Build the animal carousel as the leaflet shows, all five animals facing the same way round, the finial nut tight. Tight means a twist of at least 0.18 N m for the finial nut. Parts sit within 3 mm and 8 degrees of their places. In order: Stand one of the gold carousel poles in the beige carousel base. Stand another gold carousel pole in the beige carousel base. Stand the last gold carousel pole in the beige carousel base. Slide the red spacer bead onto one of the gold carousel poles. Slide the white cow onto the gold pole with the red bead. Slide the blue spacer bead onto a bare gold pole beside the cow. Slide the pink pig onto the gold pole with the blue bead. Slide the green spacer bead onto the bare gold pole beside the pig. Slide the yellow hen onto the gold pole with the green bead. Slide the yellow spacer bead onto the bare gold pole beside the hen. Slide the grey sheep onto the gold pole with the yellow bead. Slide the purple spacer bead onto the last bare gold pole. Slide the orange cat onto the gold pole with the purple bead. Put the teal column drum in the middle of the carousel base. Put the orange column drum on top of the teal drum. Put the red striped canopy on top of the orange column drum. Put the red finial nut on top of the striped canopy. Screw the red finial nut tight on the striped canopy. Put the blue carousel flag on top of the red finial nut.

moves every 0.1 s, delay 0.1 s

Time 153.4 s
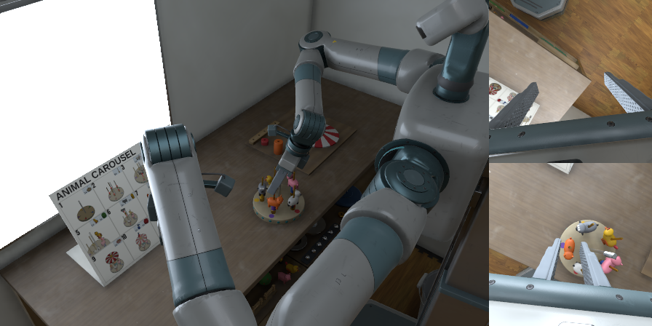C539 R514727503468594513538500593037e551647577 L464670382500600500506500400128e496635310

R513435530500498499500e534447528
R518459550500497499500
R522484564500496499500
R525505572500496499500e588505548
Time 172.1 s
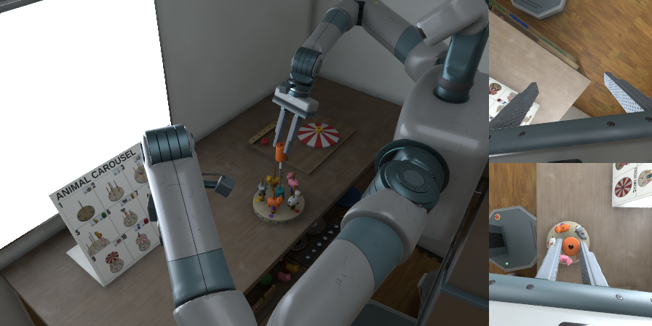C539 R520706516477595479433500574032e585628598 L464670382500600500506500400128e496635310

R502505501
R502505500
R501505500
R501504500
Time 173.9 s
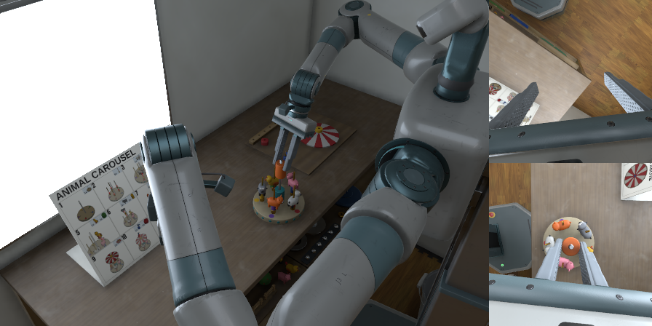C539 R520727516477595479433500574032e583643598 L464670382500600500506500400128e496635310

R502530500
R502523500
R502513500
R502505500500500500515
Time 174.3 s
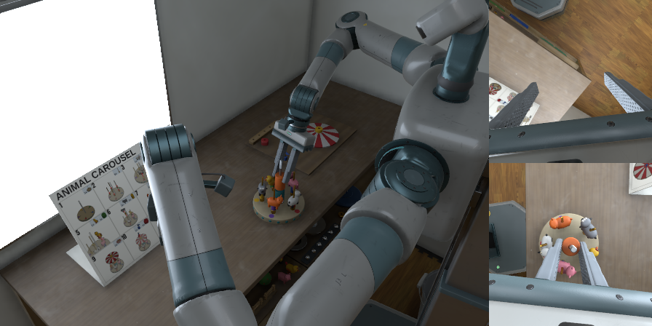C539 R520737516477595479433500574032e582650597 L464670382500600500506500400128e496635310

R502500500500500500513
hold
hold
R501497500
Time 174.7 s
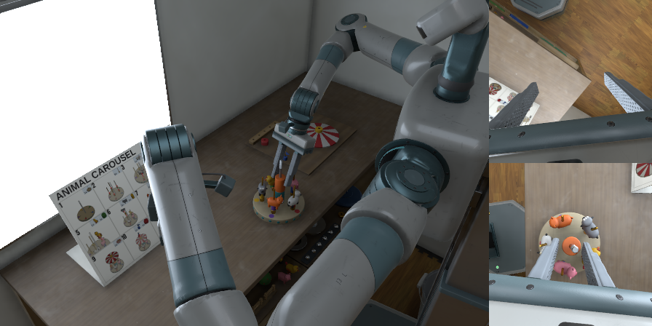C539 R521738516477595479433500574045e582650597 L464670382500600500506500400128e496635310

R501488502
R504477507
R511471523500502500500e526475511
R520473541500503500500e548475517
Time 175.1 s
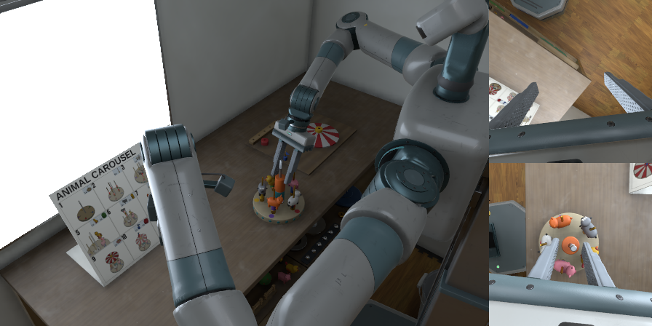C539 R521733517477595479433500574045e586645599 L464670382500600500506500400128e496635310

R529487556499505501500e570486519
R533501565499505501500e579498516
R535510569499505501500e581501511
R535511570500505500500
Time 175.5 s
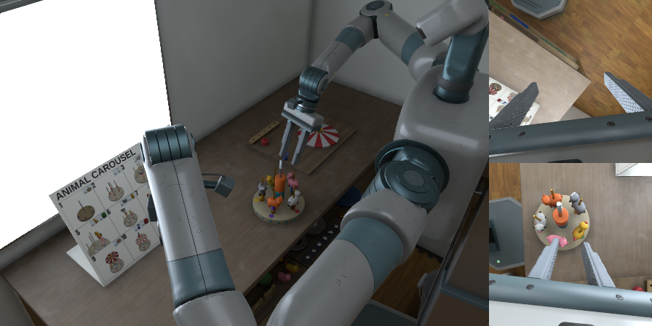C539 R531729537475595480437500578045e613642605 L464670382500600500506500400128e496635310

R535511570500506501500
R535511570500506501504
R535511570500505501500
R534511570500505500500
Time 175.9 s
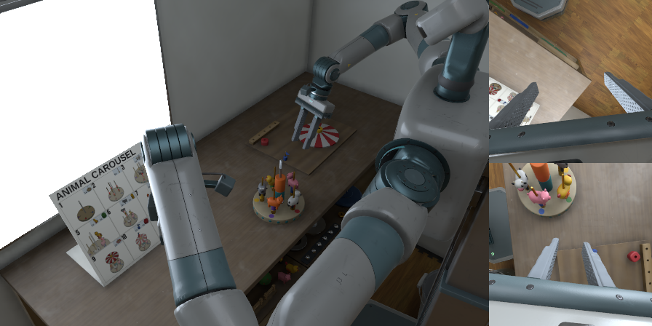C539 R543734563472594481443500582049e640643604 L464670382500600500506500400128e496635310

R535512570500505500500
R536513570500506501500
R536512569500506501500
R534512567500506501500
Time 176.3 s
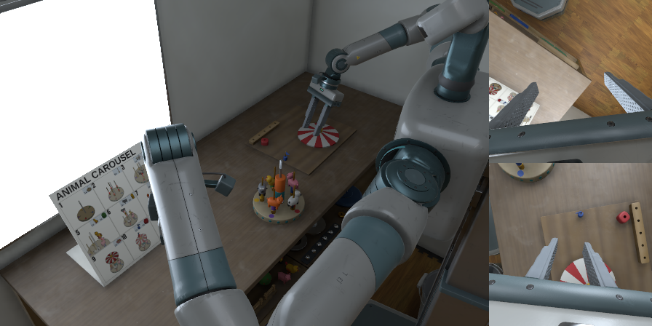C539 R555738588470594482448500586049e656644600 L464670382500600500506500400128e496635310

R529514560500505501500
R524516550
R516518533501502500500e498500502
R509518517
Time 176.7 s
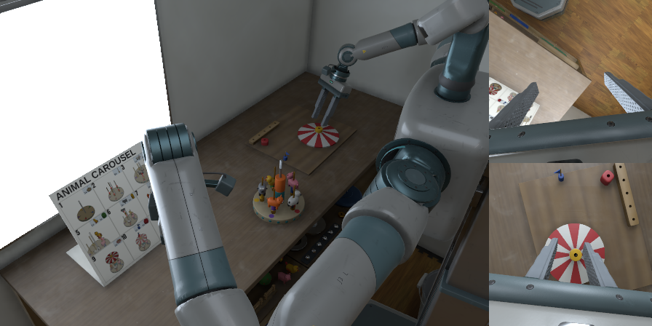C539 R565744609468593482453501588049e660645599 L464670383500600500506500400128e496635310

R503512506501501500500
hold
hold
R501499499
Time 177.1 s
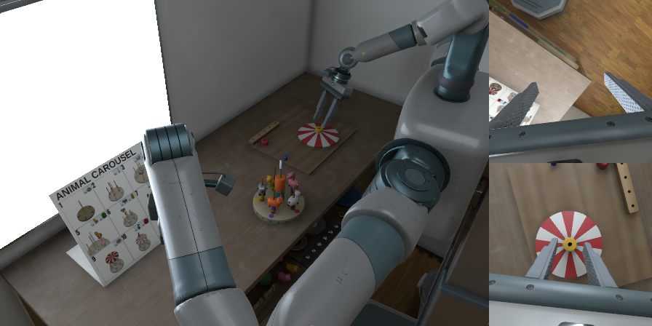C539 R566748612468593483454500589049e659645599 L464670383500600500506500400128e496635311

hold
R500501499
R500509499
R500519499
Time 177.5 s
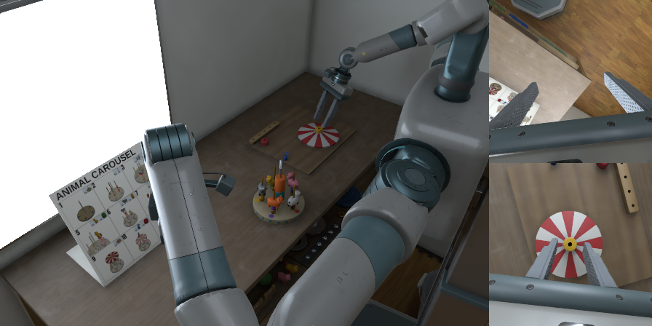C539 R566749612468593483454500589049e659645599 L464670382500600500506500400128e496635310

R500523498
R499521498
R499512499
R500505499501500500471
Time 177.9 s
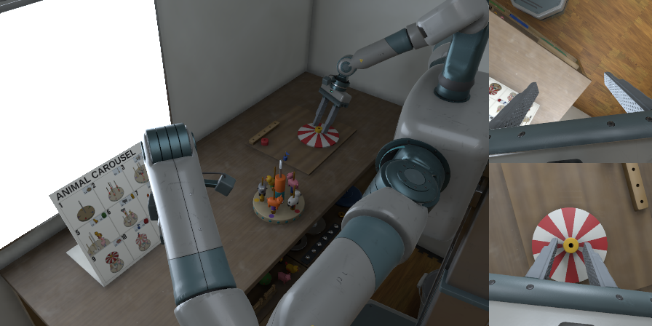C539 R566757612468593483454500589049e655647601 L464670383500600500506500400128e496635310

hold
R501499499
hold
R500498499
R500488499
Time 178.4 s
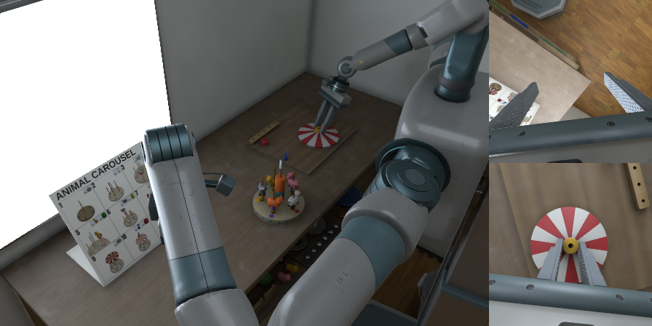C539 R566757612468593484454499589029e655647600 L464670383500600500506500400128e496635310

R498475496
R493458485
R488449471
R480451455
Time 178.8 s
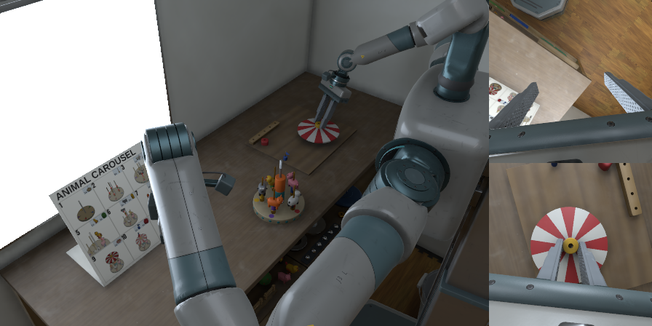C539 R564745607468594484454499589029e660645599 L464670383500600500506500400128e496635310

R474458443
R470464437e483494507
R468465435e477491509
R469464435e469490510
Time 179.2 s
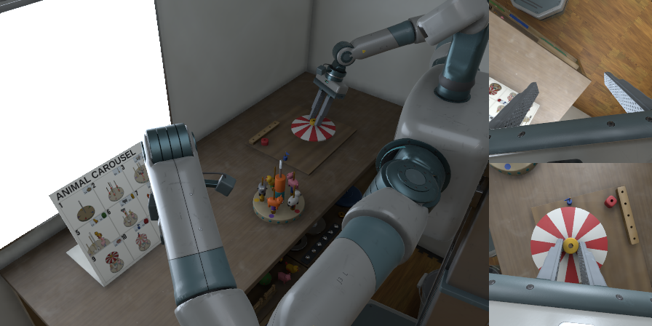C539 R553731586468594485454499589029e656642600 L464670383500600500506500400128e496635311

R470464434e463489510
R470464434e457488511
R470465435e448486510
R469466435e441483509
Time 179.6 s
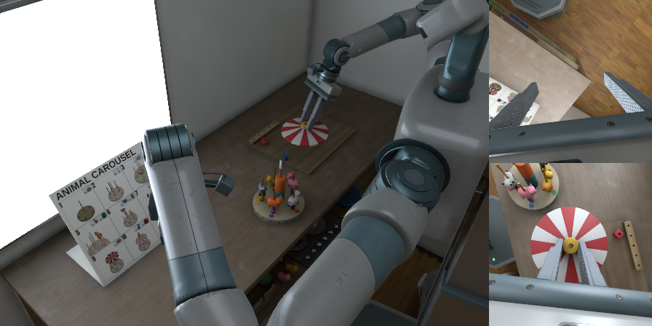C539 R542718563468594485454499589029e641638604 L464670382500600500506500400128e496635311

R470466434e435482506
R470465434e428478501
R471464434499499500500e425476496
R471464435e422475490
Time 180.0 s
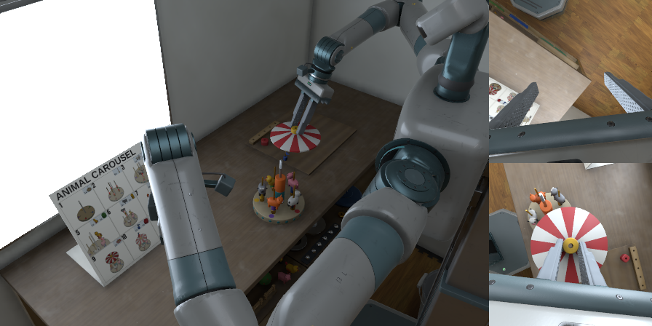C539 R531706539469594484454499589029e615630605 L464670382500600500506500400128e496635310

R472470438e424476485
R475488447e432485483
R481508459
R489520476
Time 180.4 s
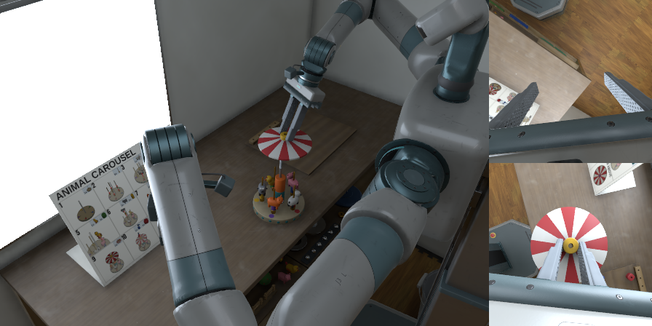C539 R521701519469594484453500588029e590624599 L464671382500600500506500400128e496635310

R497521489499500501500
R501514498
hold
hold
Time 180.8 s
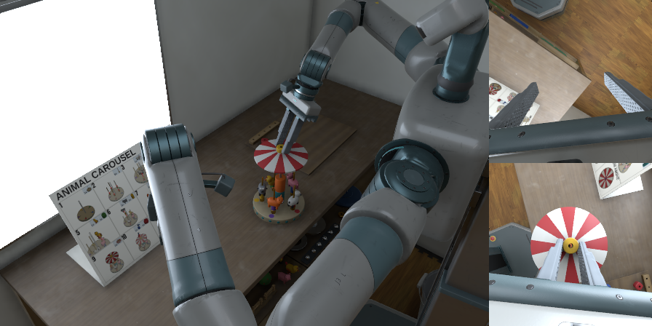C539 R520707516468593483453500588029e586629598 L464670382500600500506500400128e496635310

hold
hold
R501499500
R502501500
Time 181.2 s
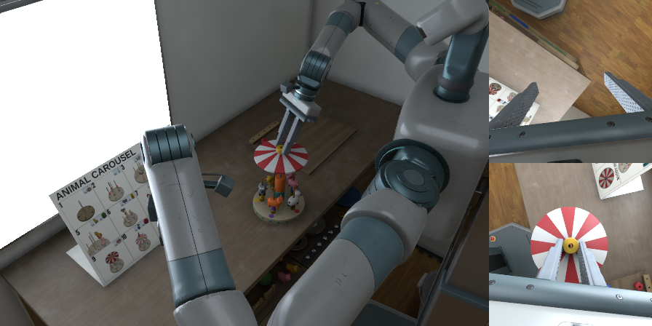C539 R520707516469593483453500588029e586629598 L464670382500600500506500400128e496635310

R503503499
R503505499
R502505499
R501505500
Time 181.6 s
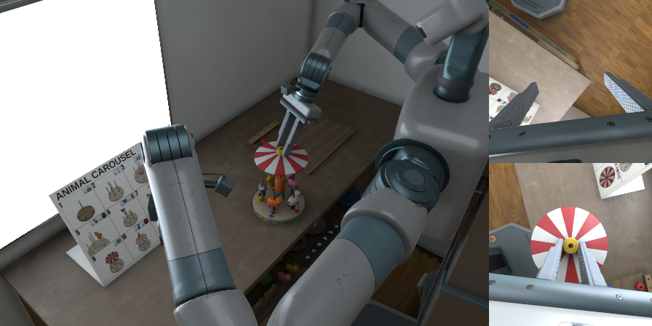C539 R520709516468593483453500588029e585630598 L464670382500600500506500400128e496635310

R501504500
R501504501
R502504500
R501504500
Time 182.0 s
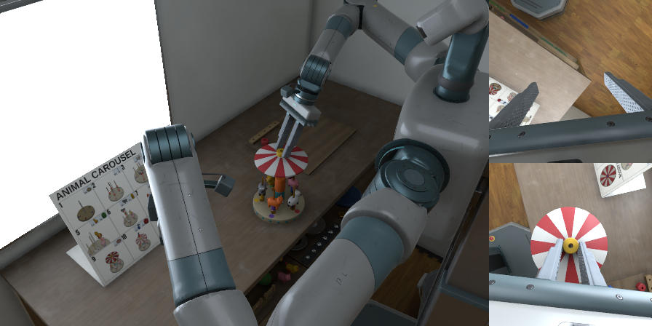C539 R520711516469593483453500588029e585632598 L464670382500600500506500400128e496635310

hold
hold
hold
R502509500e499505500
R503520500e498512500
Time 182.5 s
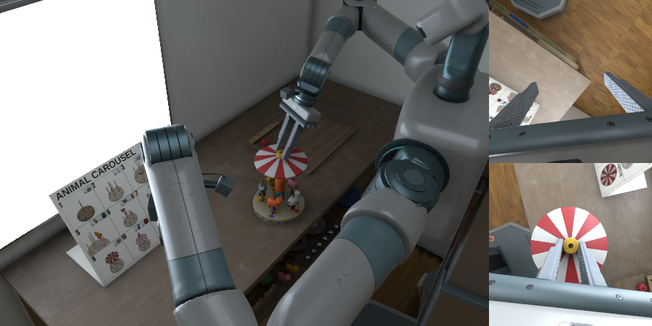C539 R520711516469593484453500588029e585633598 L464670382500600500506500400128e496635310

R503530500
R502532500
R501530500
R501535500
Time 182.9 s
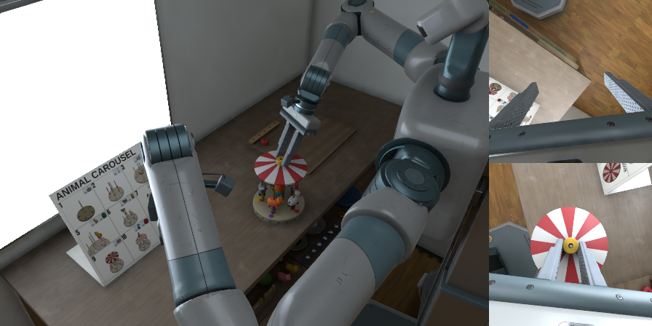C539 R521718516466593483453499588030e585638599 L465670382500600500506500400128e496634310

R500536500
R498522499499500499514
R500500499500500500511
R501500499500500501500
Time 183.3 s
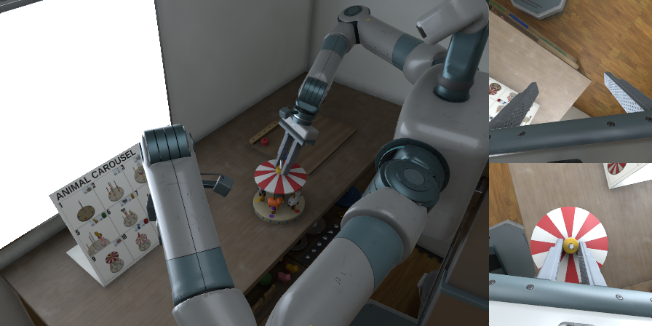C539 R520727516469593483453500588043e583644598 L463671383500600500505500400128e496635310

hold
R502498500
R502489503e503489502
R505481508500501499500e507482502
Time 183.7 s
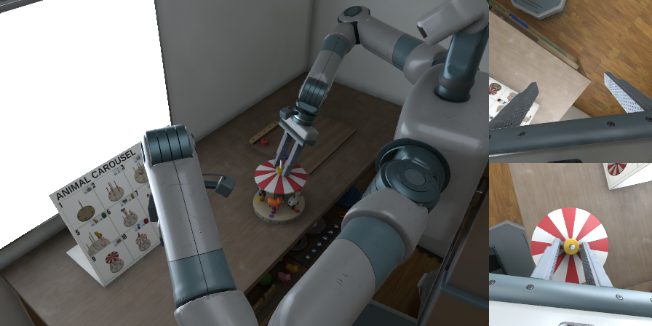C539 R520727515468593483453500588041e583643598 L464670382500600500506500400128e496635310

R514482524501505498500e523481508 Le499498502
R524491541502508496500e540487512
R526505557503511494500e549495514
R520514566503513493500e548500512
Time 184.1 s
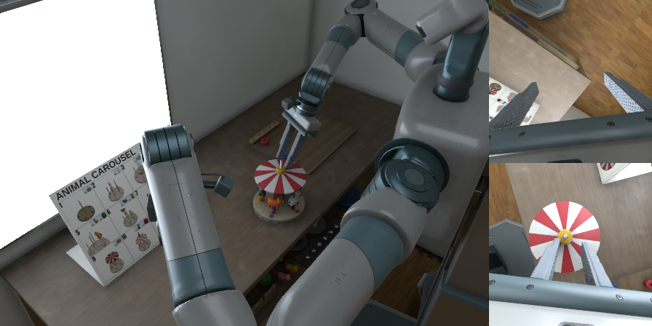C539 R525722525470595487459500591041e596638602 L464671382500600500506500400128e496635310

R507521568503514492500e532501507
R495524567503515491500
R486524567503515491500
R483524567502515491500
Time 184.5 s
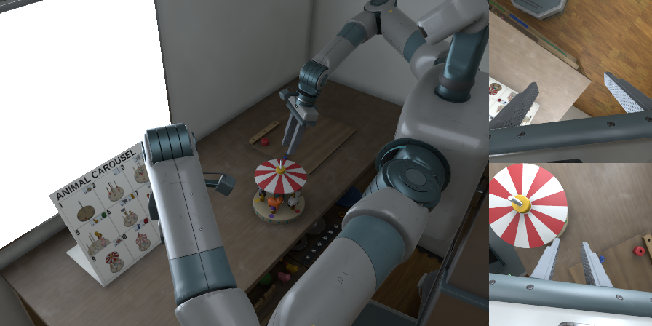C539 R527730550479598494476500597041e605639604 L464670382500600500506500400128e497634310

R481522568502515491500
R479521568502514492500
R479521567502514492500e476507495
R480522565501514492500e474508494
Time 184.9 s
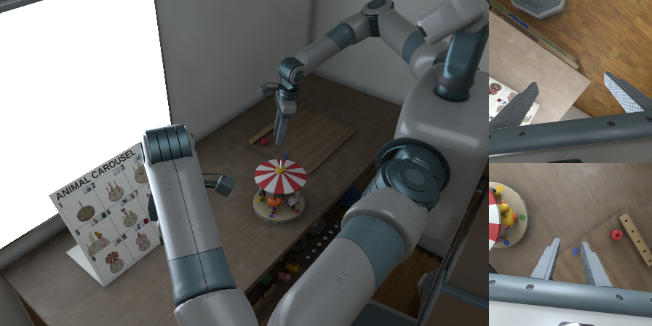C539 R519738574489599499494501600041e600641603 L464670382500600500506500400128e497635310

R483520558501513493500e473509493
R487517549501511495500
R491512536501508496500
R494509525501505498500
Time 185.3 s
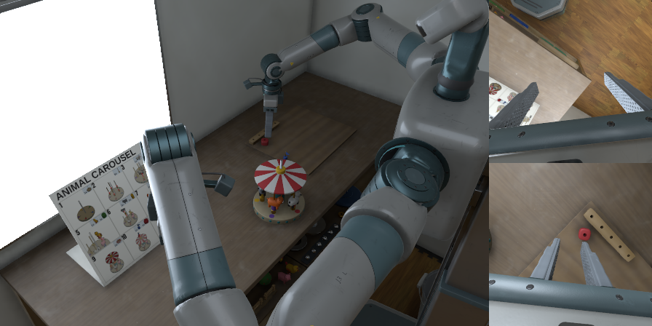C539 R513746594498600499509501600041e592645601 L464670382500600500506500400128e497634310

R496504513
R499501505501501500500
R500499501
hold
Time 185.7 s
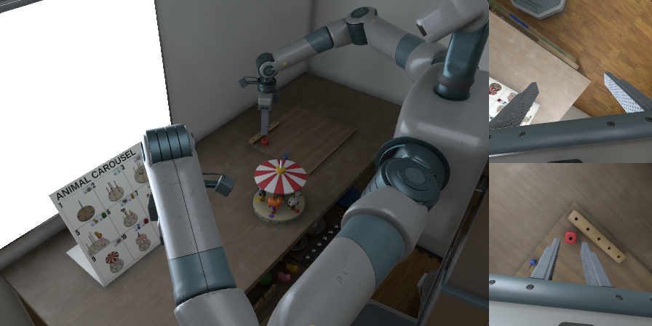C539 R512747599500600500513500599041e590646601 L464670382500600500506500400128e497634310

hold
R501509500
R501519499500501500500
R501529499
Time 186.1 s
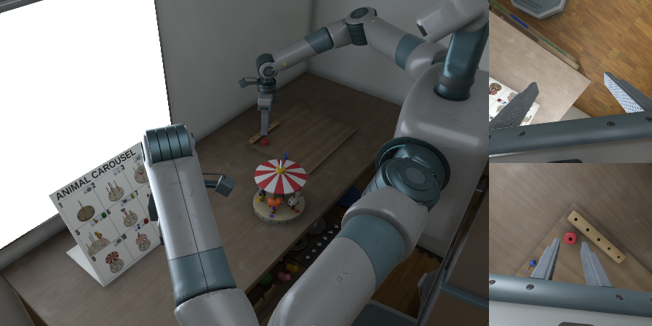C539 R512750599500600500513500599041e590647600 L464670382500600500506500400128e497634310

R500532499500502500500
R500529500
R500522499
R501511500
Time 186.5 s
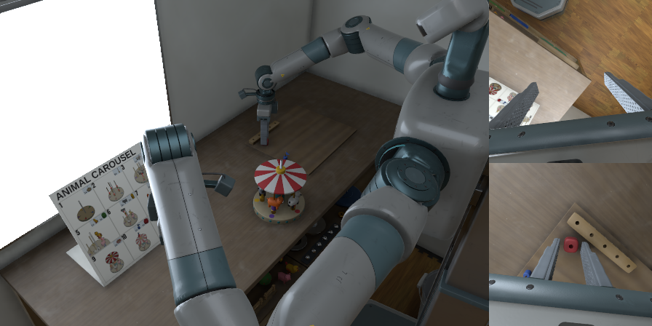C539 R511761599500600500515500599041e587653599 L464670382500600500506500400128e497634310

R501504499500500501478
R501500500
hold
hold
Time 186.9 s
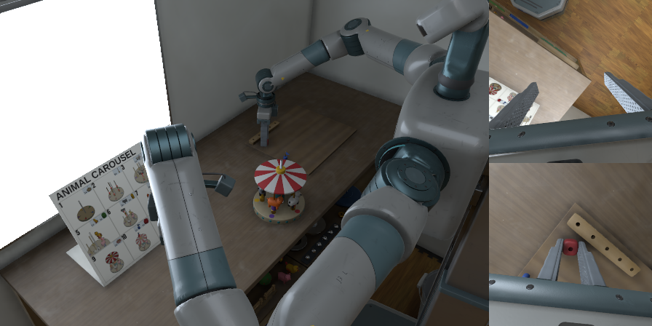C539 R512762599500600500515500599028e587654599 L464670382500600500506500400128e497634310

R501498500500499500500
R501489498500498500500
R501478494500495500500
R502468478500486500500e501480503
R504464460500475500500
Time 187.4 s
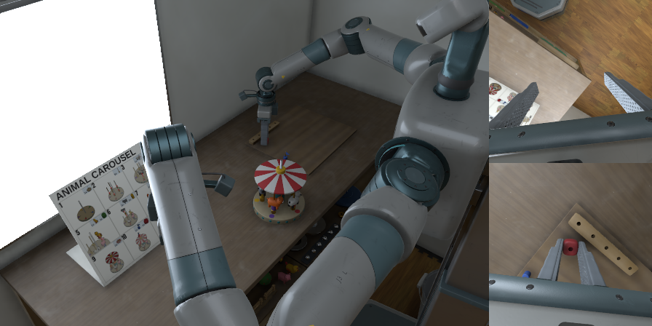C539 R511757597500600500510500599028e589650600 L464670382500600500506500400128e497634310

R506462445500467499500
R508461438500463499500
R509461436500461499500
R509461436499460499500e489477496
